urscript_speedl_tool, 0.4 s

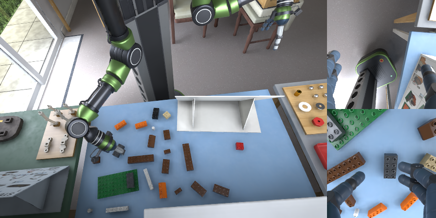R -305 774 245, 1 100 1, -94 1 34, 54, tips 0 -36 145, 12 35 146, -12 35 146. L 463 611 738, 0 100 0, 4 0 -100, 126, tips 0 75 145, 12 -74 147, -12 -74 147. Base. Camera 863, -9 86 51, 99 10 0

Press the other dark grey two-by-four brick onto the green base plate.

speedl(in_tool([-0.019, 0.024, 0.062, 0.00, 0.01, 0.13]), a=5) # right
rq_move(147) # right
set_thumb([0.000, 0.000, 0.000]) # right
set_index([0.000, 0.000, 0.000]) # right
set_middle([0.000, 0.000, 0.000]) # right
speedl(in_tool([0.000, 0.000, 0.000, 0.00, 0.00, 0.00]), a=5) # left
rq_move(0) # left
set_thumb([0.000, 0.000, 0.000]) # left
set_index([0.000, 0.000, 0.000]) # left
set_middle([0.000, 0.000, 0.000]) # left
set_base([0.000, 0.000, 0.000])
